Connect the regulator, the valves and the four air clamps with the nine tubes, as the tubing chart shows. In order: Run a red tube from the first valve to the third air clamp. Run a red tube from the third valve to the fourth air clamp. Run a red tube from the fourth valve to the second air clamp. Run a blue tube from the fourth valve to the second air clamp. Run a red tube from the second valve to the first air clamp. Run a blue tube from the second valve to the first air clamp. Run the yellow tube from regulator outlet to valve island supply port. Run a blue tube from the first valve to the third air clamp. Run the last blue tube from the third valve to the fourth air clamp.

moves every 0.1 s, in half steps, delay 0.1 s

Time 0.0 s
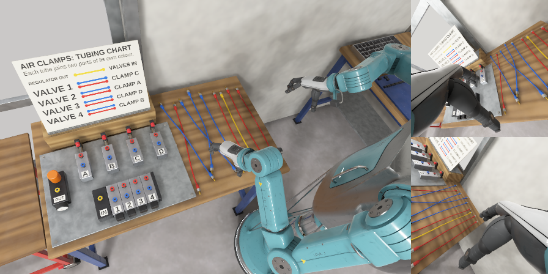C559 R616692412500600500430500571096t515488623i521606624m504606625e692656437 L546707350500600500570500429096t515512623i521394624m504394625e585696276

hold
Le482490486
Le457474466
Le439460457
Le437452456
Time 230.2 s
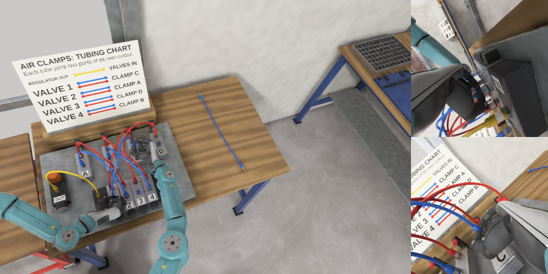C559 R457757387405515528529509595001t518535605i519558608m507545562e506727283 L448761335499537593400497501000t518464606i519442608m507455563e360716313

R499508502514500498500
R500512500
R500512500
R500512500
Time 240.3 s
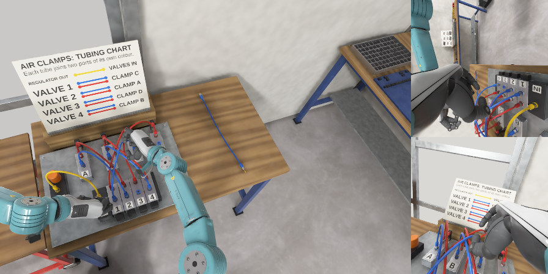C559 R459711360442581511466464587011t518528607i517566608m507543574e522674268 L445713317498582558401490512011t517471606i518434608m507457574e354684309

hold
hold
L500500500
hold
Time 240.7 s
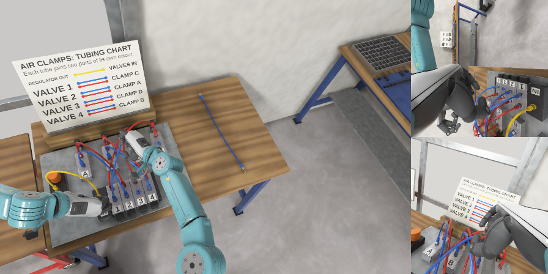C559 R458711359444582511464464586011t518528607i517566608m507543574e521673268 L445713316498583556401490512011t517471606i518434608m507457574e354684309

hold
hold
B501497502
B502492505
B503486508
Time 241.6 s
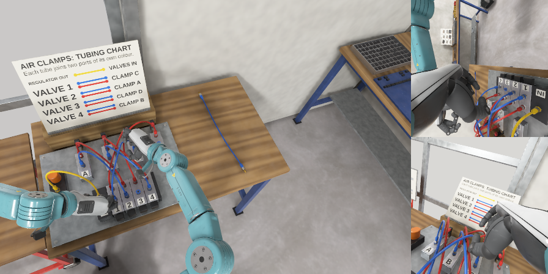C559 R463711362444582509460464584011t518528607i517566608m507543574e531673274 L451713318496583556401490507011t517471606i518434608m507457574e361684307

B510460524
B511455527
B513451529
B514447531
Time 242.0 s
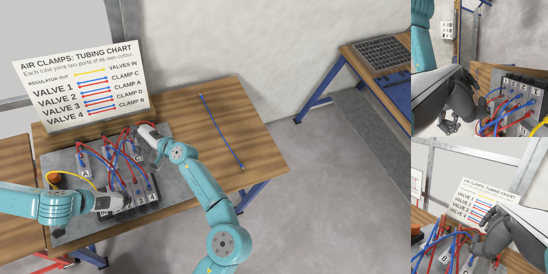C559 R469711366443582505454464581011t518528607i517566608m507543574e545673285 L461713322492583556401490500011t517471606i518434608m507457574e373684303

B515444534
B516441536
B517438537
B518436538
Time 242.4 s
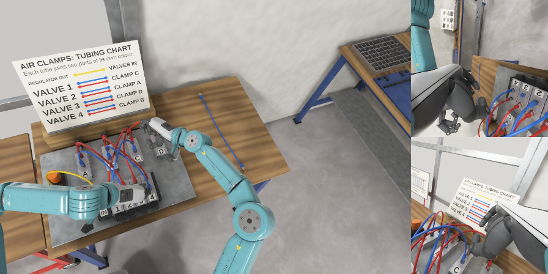C559 R479711374443582498445464575011t518528607i517566608m507543574e562673301 L476713329485583554401490488011t517471606i518434608m507457574e389684301

B518434540
B518432541
B519431541
B519430542
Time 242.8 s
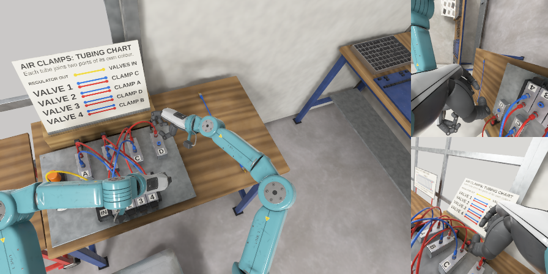C559 R487711383444582492437464568011t518528607i517566608m507543574e580673321 L489713337479583552403490478011t517471606i518434608m507457574e409684300

B519430542
B519431542
B519432541
B519433540
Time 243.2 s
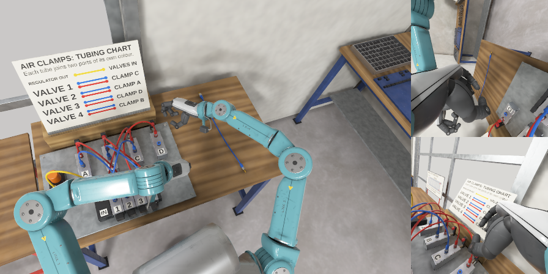C559 R496711395446582483427464558011t518528607i517566608m507543574e595673345 L505713351472583549407490464011t517471606i518434608m507457574e428684301

B518434539
B517436538
B516439537
B516442535
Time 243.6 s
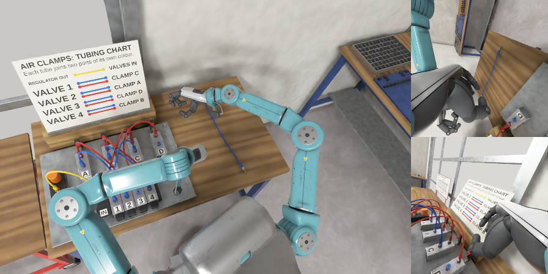C559 R502711405447582478422464551011t518528607i517566608m507543574e607673368 L515713362467583545412490454011t517471606i518434608m507457574e446684305

B515445533
B514449531
B512453528
R498500499 B511458526
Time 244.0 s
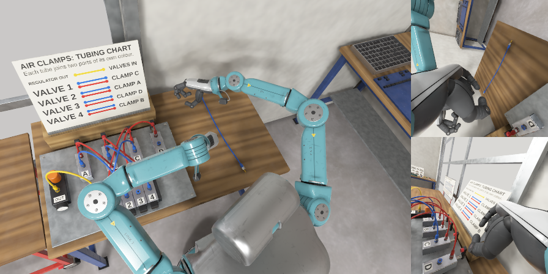C559 R506711415450582473417464542011t518528607i517566608m507543574e614673388 L523713373462583542417489446011t517471606i518434608m507457574e460684309

B510462523
B508467520
B507472517
B506477514
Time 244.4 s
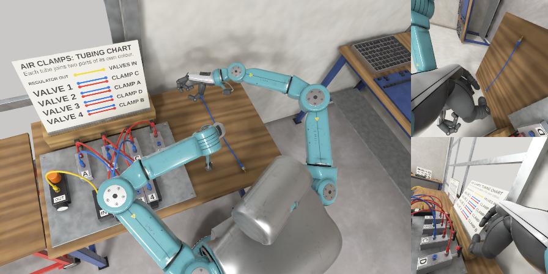C559 R508711422452582469414464536011t518528607i517566608m507543574e617673401 L529713382459583539421489440011t517471606i518434608m507457574e469684313

B504482510
B503488507
B501494504
hold
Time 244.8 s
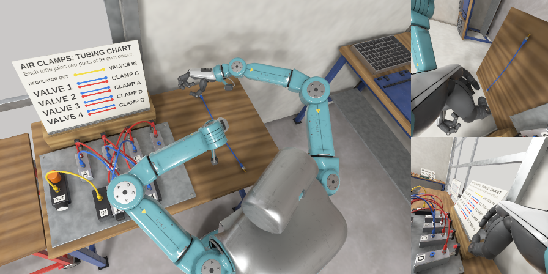C559 R509711425453582468413464534011t518528607i517566608m507543574e618673406 L531713385458583538422489438011t517471606i518434608m507457574e472684314

hold
hold
hold
R511526519513494496500 L520524501488502492500
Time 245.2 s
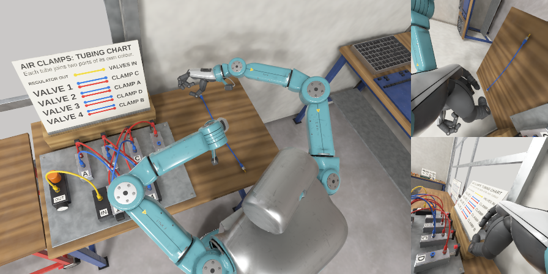C559 R509711424453582468413464534011t518528607i517566608m507543574e618673406 L530713384458583538422490438011t517471606i518434608m507457574e472684314

R519550537525486490500 L538548501477502484500
R523562548531484489500 L545562505474502480500
R523562548531484489500 L546562503474504480500
R525562544531484489500 L546560501473504479500
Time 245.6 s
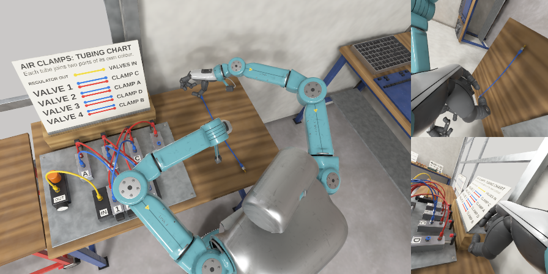C559 R513721432461589479409464520011t518528607i517566608m507543574e617679408 L538723385469592525420489441011t517471606i518434608m507457574e475691321

R525562544532484490500 L546560503473502479500
R524562546532484490500 L546562503474502480500
R524562546531482489500 L546562503474504480500
R522562545531482489500 L546560503474504480500
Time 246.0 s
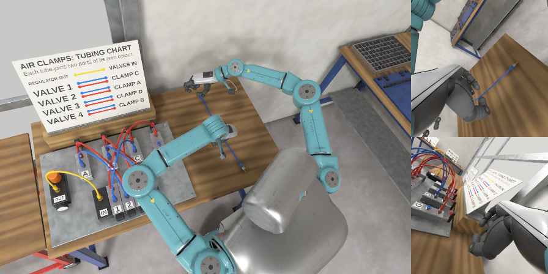C559 R519736444470595498405470498011t518528607i517566608m507543574e616686411 L550738384485599504417490445011t517471606i518434608m507457574e480701328

R523564543531484489500 L546560503473504479500e527544525
R525564544531484489500 L546562501472504481500
R525562544532484490500 L546562503473502482500
R525562544532484490500 L546562503474502480500
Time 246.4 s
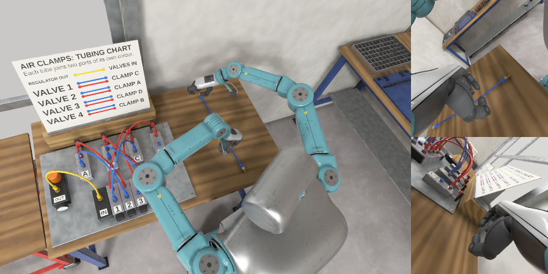C559 R524748453476596514404479482011t518528607i517566608m507543574e614694412 L559749384497599486414491449011t517471606i518434608m507457574e487711333

R525564544531484489500 L544564502474502480500
R524564546531484489500 L544564502474502480500e542552515
R524564546532484490500 L546564503474504480500e545538517
R525564544531484491500 L546564503474504480500e551540515
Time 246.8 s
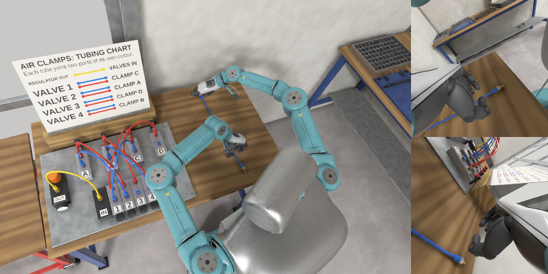C559 R530763464481591536406494466011t518528607i517566608m507543574e612702413 L570764384513593465412494453011t517471606i518434608m507457574e496722337

R524560541530486491500 L544560502476502481500
R516538526519492494500 L527538500484500487500
hold
L500500500
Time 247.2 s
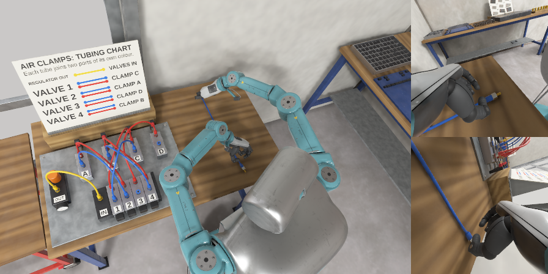C559 R533772471482587547409503459011t518528607i517566608m507543574e611708413 L577772384521586454411497454011t517471606i518434608m507457574e504729338

hold
R499500502
hold
hold
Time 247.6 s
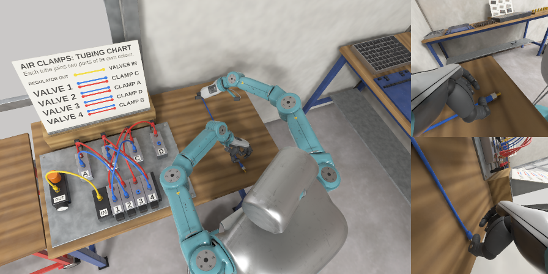C559 R533771471482586547409503459011t518528607i517566608m507543574e611708413 L577772384520586454411497454011t517471606i518434608m507457574e504728338

R496508507501498498500 L503508495
R493516514501494498500 L505516489
R491522518500494500500 L506522485500498500500
R490520520500494500500 L506520485
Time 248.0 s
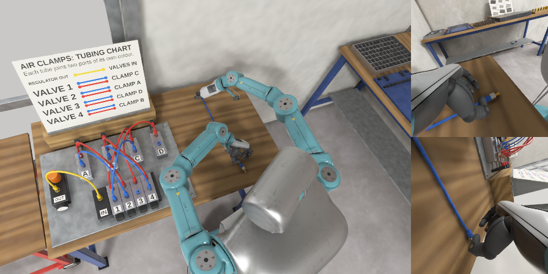C559 R532774473481586547410504457011t518528607i517566608m507543574e605713411 L577774382521586454411497454011t517471606i518434608m507457574e503730337

R495518511e422550464 L506522485502498501500
R497512501500498500500e452530475 L506526488500498500500
R502504501e486510493 L505526491500498500500
hold
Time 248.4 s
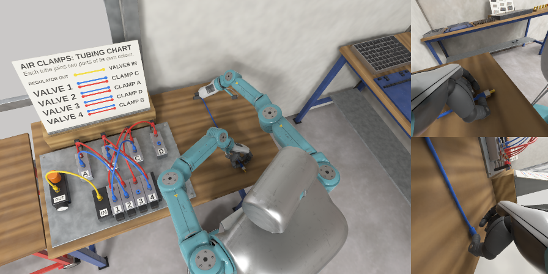C559 R531777474480587546411503454011t518528607i517566608m507543574e594720406 L579779379521587455412497453011t517471606i518434608m507457574e502733336

hold
L500500500
hold
hold
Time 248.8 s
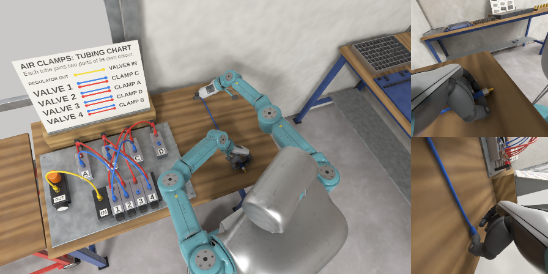C559 R531777474480587546411504455011t518528607i517566608m507543574e595720406 L579780379521587455412497452011t517471606i518434608m507457574e502733336

R497500501
R490498502502500505500
R481494502503500511500e505500503
R469490504508500515500e511498505
R459486506512500520500
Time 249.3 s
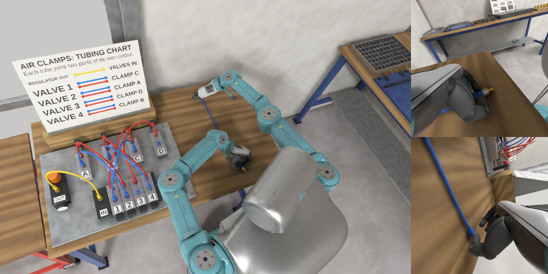C559 R527775475475584549411499455011t518528607i517566608m507543574e595720406 L579780379521587455412497452011t517471606i518434608m507457574e502733336

R450480506514502525500
R445472506516506531500
R446464508517510533500
R450460510517514533500e519498507
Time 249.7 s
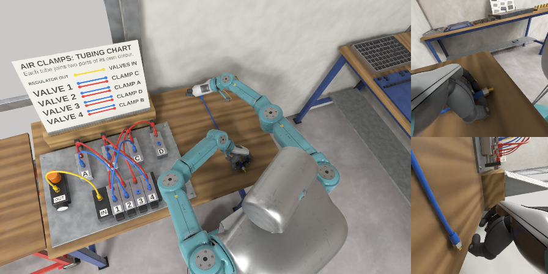C559 R517770476462573557411488457011t518528607i517566608m507543574e598720407 L579780379521587455412497452011t517471606i518434608m507457574e502733336

R453456512518520532500
R464454513515526528500
R477454510512530524500
R491456509509534518500
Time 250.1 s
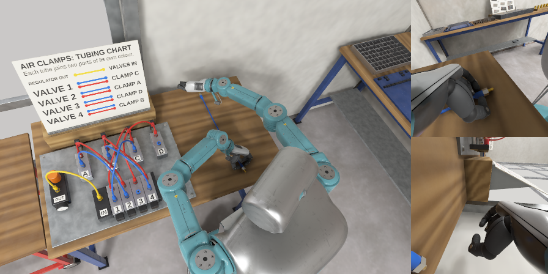C559 R508760479459557571409472469011t518528607i517566608m507543574e602720409 L579780379521587455412497452011t517471606i518434608m507457574e502734336

R507456508503538513500e530496511
R529452513496542507500e537496512
R558452519485544499500e547494513
R580442519475540496500e555488515
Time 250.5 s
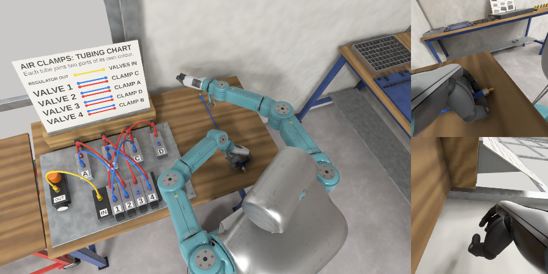C559 R512750482477555580406466496011t518528607i517566608m507543574e610719412 L579780379521587455412497452011t517471606i518434608m507457574e502734336

R592438505469530491500e562484514
R593438485466516487500e566482512
R586438463465500484500e565482509
R580436445467486481500e563482505
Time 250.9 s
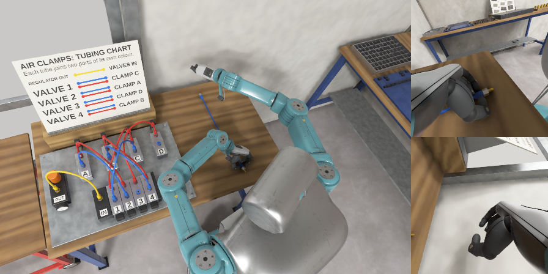C559 R532738481495573568405474520011t518528607i517566608m507543574e624715414 L579780379521587455412497452011t517471606i518434608m507457574e502733336

R577432429472474481500e557482502
R573432420478466482500e555482499
R570434417484460483500e551482497
R567440418490458484500e545486496
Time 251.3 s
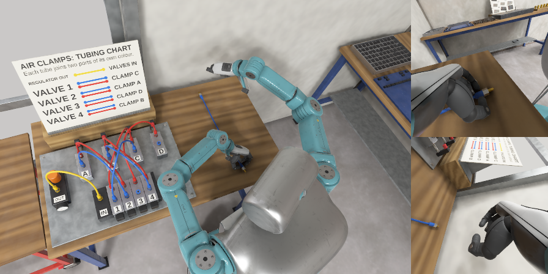C559 R549723462492585552400491499011t518528607i517566608m507543574e637712414 L579780379521587455412497452011t517471606i518434608m507457574e502733336

R564446423495458484500e539488495
R558454431498460486500e534486495
R550462442499466488500e525490495
R538472457500474491500
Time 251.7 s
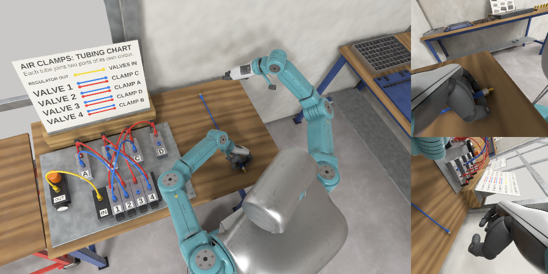C559 R560713448486586549404500473011t518528607i517566608m507543574e645710413 L579780379521587455412497452011t517471606i518434608m507457574e502733336

R527480469501482494500
R515490483499490497500
R505496496498496499500
R500500500
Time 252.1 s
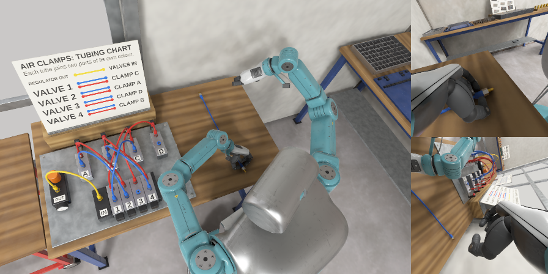C559 R566710442484586547408503462011t518528607i517566608m507543574e647709412 L579780379521587455412497452011t517471606i518434608m507457574e502733336

hold
hold
L496454503500502500500
R499500502 L494410508500506500500
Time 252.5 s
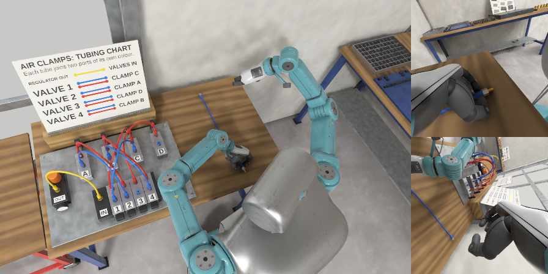C559 R566710442484587547408503462011t518528607i517566608m507543574e647709412 L579777379521587455412497453011t517471606i518434608m507457574e502732336

L493390510500506500500e492426520
L494392508499506502500e494418520
L492390507499506502500e499414515
L494396508498506499500e504422509
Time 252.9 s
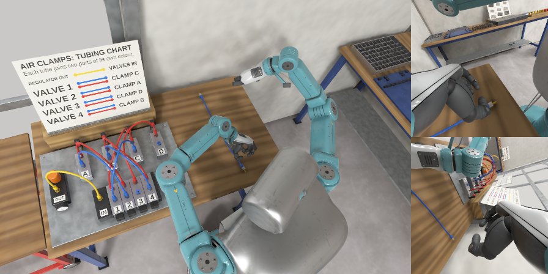C559 R565710443484587547408503462011t518528607i517566608m507543574e646709412 L577754381518587454410496457011t517471606i518434608m507457574e500716340

L497436505
L499478502500502500500
hold
hold
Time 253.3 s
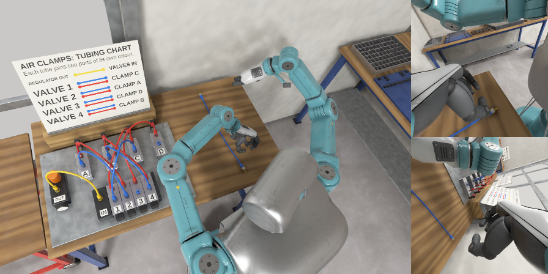C559 R565710442484587547408503462011t518528607i517566608m507543574e646709412 L576745382517587454409496459011t517471606i518434608m507457574e501709340

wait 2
B500499501
B501492511
B503478528
B505466544
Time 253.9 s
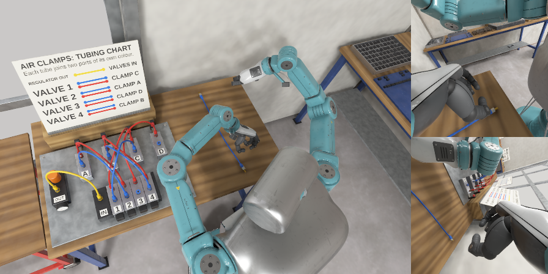C559 R562709444482587547409504458011t518528607i517566608m507543574e645709417 L575745383519587454411496455011t517471606i518434608m507457574e502709340

R504504506500500500500 B506460550
B506463546
B504474533
B502489515
